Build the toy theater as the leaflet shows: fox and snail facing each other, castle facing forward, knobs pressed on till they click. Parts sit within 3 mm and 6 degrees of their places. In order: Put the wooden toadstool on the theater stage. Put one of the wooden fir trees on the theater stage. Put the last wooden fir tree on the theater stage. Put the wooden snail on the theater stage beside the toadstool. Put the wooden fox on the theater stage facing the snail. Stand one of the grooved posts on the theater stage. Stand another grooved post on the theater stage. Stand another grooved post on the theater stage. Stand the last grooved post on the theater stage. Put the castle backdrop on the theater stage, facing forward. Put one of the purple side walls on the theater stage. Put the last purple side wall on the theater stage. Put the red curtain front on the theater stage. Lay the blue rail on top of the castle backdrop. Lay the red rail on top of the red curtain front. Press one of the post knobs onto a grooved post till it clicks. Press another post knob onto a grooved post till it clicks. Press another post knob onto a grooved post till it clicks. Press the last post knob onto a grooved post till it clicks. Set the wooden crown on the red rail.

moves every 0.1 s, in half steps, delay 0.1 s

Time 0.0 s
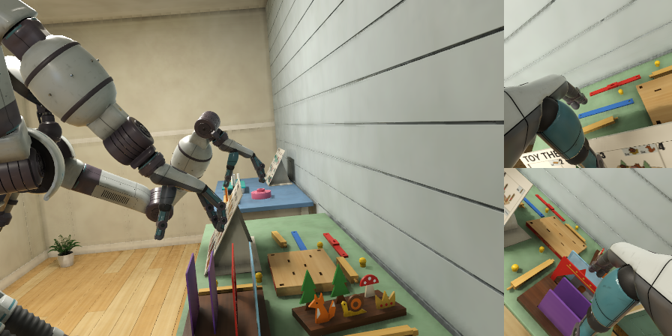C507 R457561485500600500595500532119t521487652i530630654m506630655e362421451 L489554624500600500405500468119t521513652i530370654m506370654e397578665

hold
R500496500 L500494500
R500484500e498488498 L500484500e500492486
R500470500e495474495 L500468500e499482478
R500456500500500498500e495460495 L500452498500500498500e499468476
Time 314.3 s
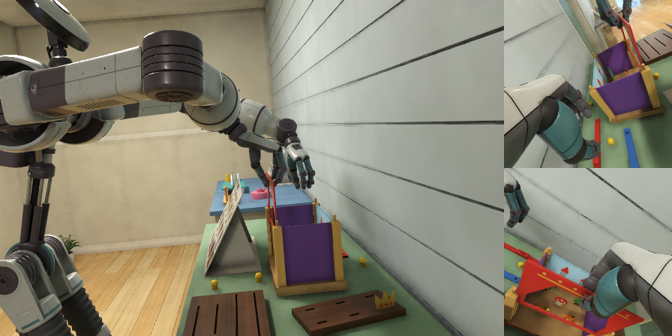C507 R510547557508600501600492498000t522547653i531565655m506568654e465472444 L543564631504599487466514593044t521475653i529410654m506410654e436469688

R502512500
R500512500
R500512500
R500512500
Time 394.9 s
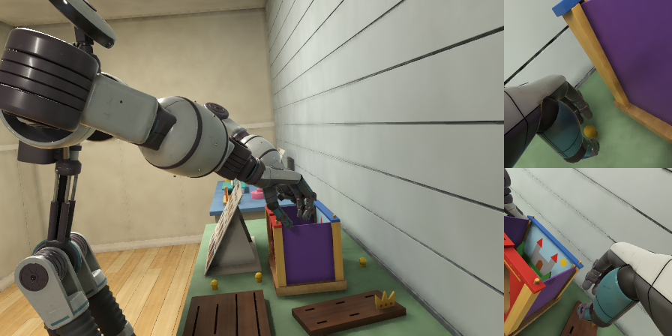C507 R522563502527595513585470542027t522534653i530581655m506581654e430481390 L554616614500600500406500534039t522472653i530412655m505412655e459494684

L500514498
L502508500
hold
hold
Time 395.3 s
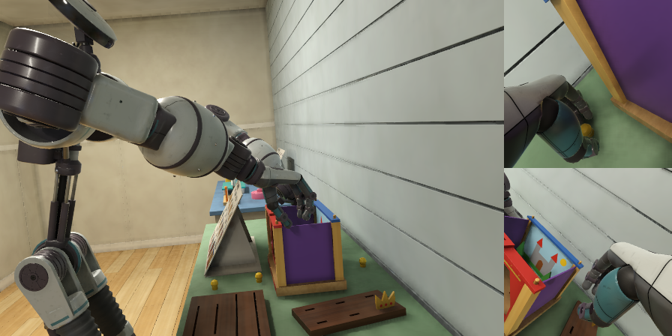C507 R522563502527595513585470542027t522534653i530581655m506581654e430481390 L554619614500600500406500534039t522472653i530412655m505412655e459496683

hold
Lt500497500i500504500m500504500
Lt500495500i500506500m500506500
Li500506500m500506500
Lt500496500i500506500m500506500
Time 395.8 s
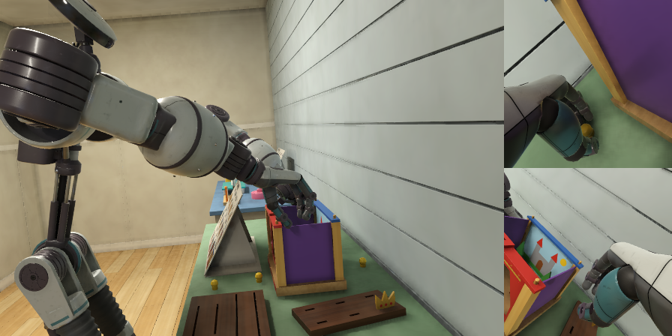C507 R522563502527595513585470542027t522534653i530581655m506581654e430481390 L554619614500600500406500534032t522468653i530417655m505416655e459496683

Lt500496500i500506500m500506500
Li500506500m500506500
Lt500496500i500506500m500506500
Lt500496500i500506500m500506500
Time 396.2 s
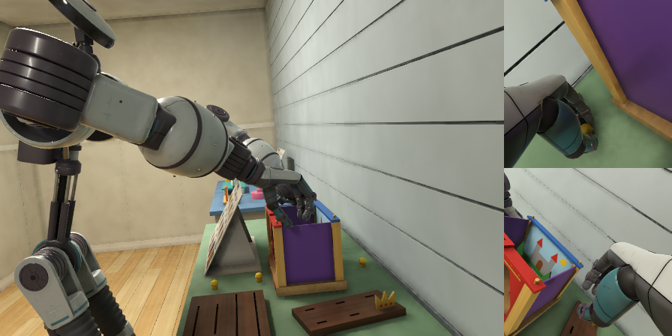C507 R522563502527595513585470542027t522534653i530581655m506581654e430481390 L554619614500600500406500534020t522464653i530424655m506423655e459496683

Lt499496500i500506500m500506500
Lt499495500i500507499m500506499
Lt500501500i500507499m500501499
Lt500496499i500503499m500502499
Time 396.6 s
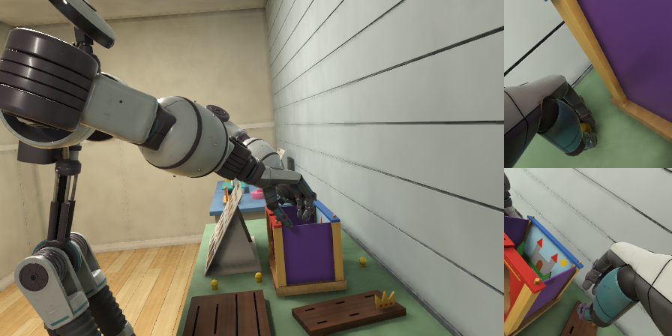C507 R522563502527595513585470542027t522534653i530581655m506581654e430481390 L554619614500600500406500534010t521461654i530431655m505430655e459496683

Lt501486496i500506497m501505498
Lt502481495i500507497m501507498
Lt501484495m501507497
Lt501485495i499507498m501509496
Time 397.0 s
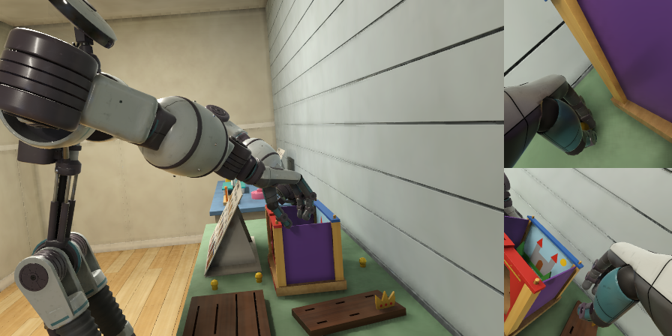C507 R522563502527595513585470542027t522534653i530581655m506581654e430481390 L554619614500600500406500534004t523456653i530435653m506429656e459496683

Lm501511495
Li499507498
Lt500485495i500507497
hold
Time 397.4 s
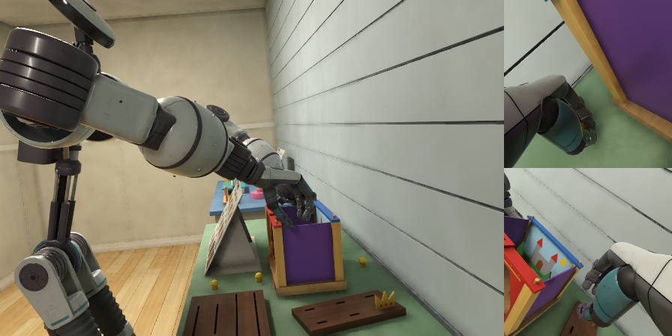C507 R522563502527595513585470542027t522534653i530581655m506581654e430481390 L554619614500600500406500534003t523456652i529436654m506429655e459496683

hold
L500490502i499505498
L502478504
L502462506
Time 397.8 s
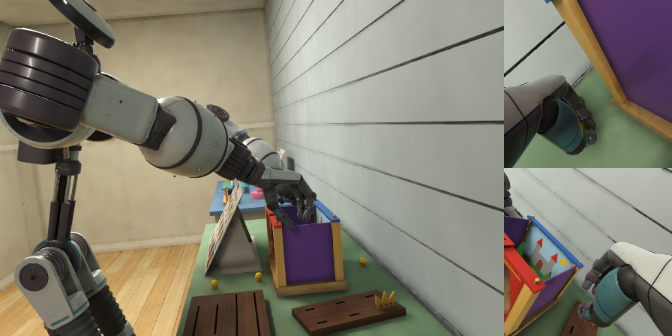C507 R522564502527595513585470542027t522534653i530581655m506581654e430481390 L554618614500600500406500534003t523456652i530437653m506429655e459496683

L500452504
L498438504
L498424504e492444516
L498416500
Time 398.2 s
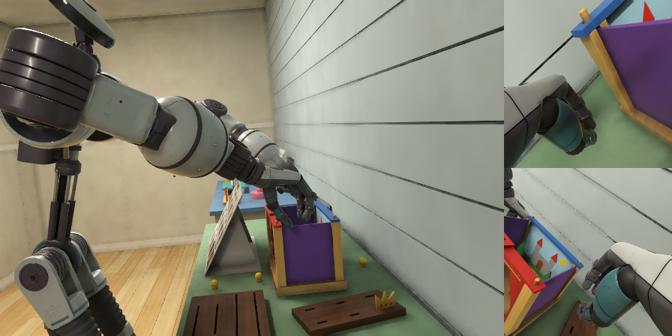C507 R522564502527595513585470542027t522534653i530581655m506581654e430481390 L554607615501600500406501534003t523456652i529436653m506429655e458489686

L498412496t500483494i500507497m501513494
L498408496t500480493i500508497
L498408498e486438512
L498410498m500514493
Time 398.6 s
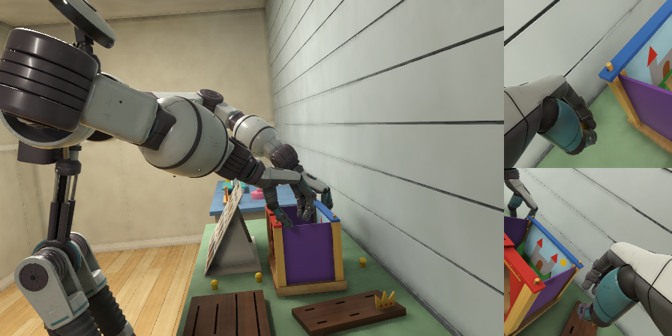C507 R522564502527595513585470542027t522534653i530581655m506581654e430481390 L554589615501600500406501534003t523456652i530437653m506429655e455478689

L498412496t500480493
L494412492500498502500
L492412482e488450506
L489426464i500503499m503515493
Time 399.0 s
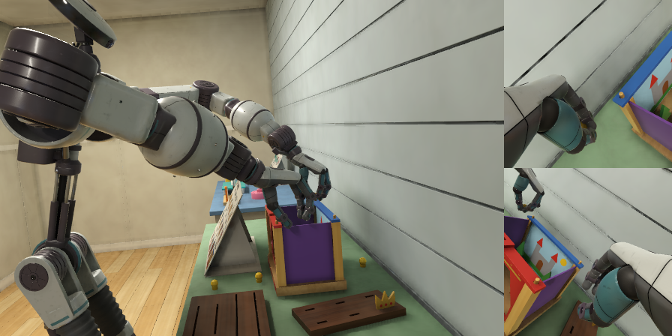C507 R522564502527595513585470542027t522534653i530581655m506581654e430481390 L553571613501600500406501533000t523453652i530440652m504429655e452468692

L487448446
L486470434
L488484434t498483493i499502499m501514493
L491494440e525494473
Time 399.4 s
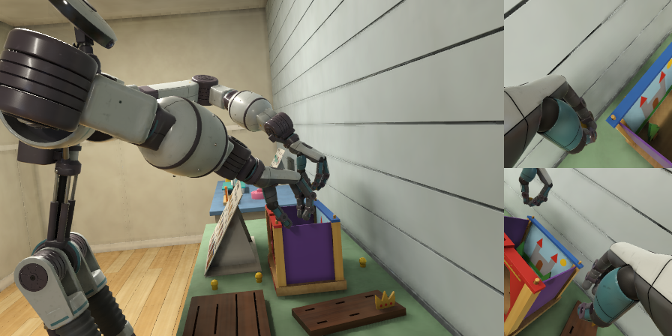C507 R522563502527595513585470542027t522534653i530581655m506581654e430482390 L550561603500600500406500533000t524453652i530441652m505428656e453461690

L493496450m501516492
L495502458t497484494m502518491
L495510466
L499514474
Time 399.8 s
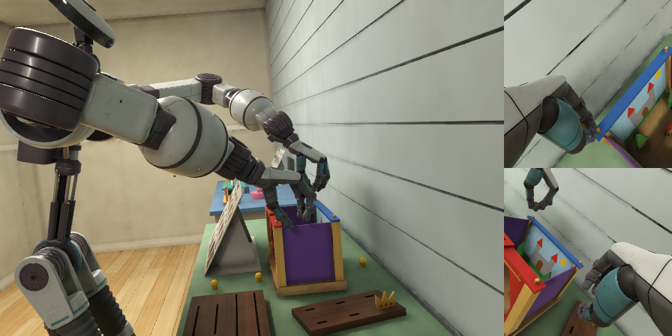C507 R522564502527595513585470542027t522534653i530581655m506581654e430481390 L549562593500600500406500533000t523452651i530440652m503429656e457461686

L502512484
L500512492
hold
Lt496485494m504518490
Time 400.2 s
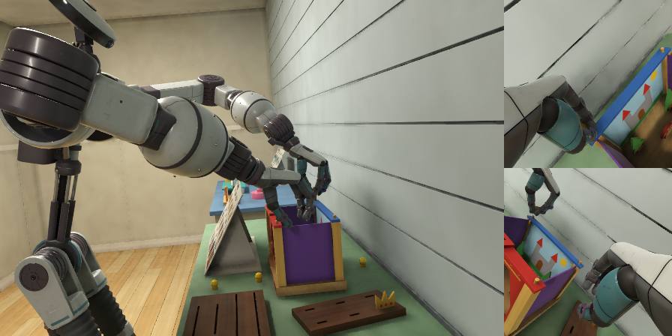C507 R522564502527595513585470542027t522534653i530581655m506581654e430481390 L549564590500600500406500533000t523452651i529440652m503429656e460463683

hold
Li500502499m503516492
L500502502500500498500
L500504504498500496500i500499500
